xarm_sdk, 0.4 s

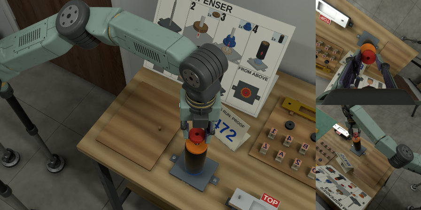R 848 -101 220, 0 0 -100, -99 -17 0, 38. Camera 871 -544 1005, -14 54 -83, 98 19 -4
arm.set_servo_cartesian([848.0, -100.6, 220.4, 179.9, 0.1, -80.1])
arm.set_gripper_position(267)

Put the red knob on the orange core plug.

arm.set_servo_cartesian([848.0, -100.7, 217.1, 179.9, 0.1, -76.8])
arm.set_gripper_position(213)
